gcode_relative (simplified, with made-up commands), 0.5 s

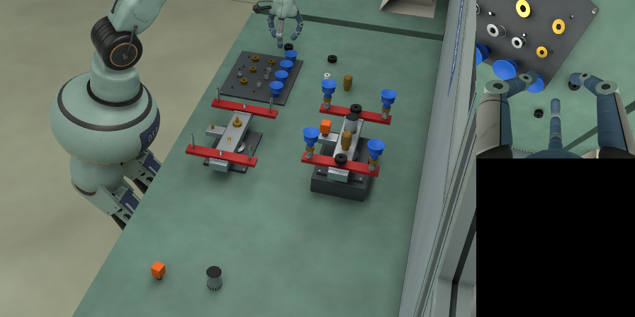R 364 365 84, 0 -1 -100, -3 100 -1, 56, tips 0 -41 147, 30 17 147, -29 16 147. Base. Camera 780 -1466 1230, -22 71 -66, 96 29 -1

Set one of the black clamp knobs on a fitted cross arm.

G91 G1 X1.6 Y58.3 Z-29.4 A0.0 B0.0 C0.0 S25.9
M100 (thumb) 0.0 13.5 -3.4
M100 (index) -15.5 -8.7 -6.0
M100 (middle) 14.7 -8.3 -5.4
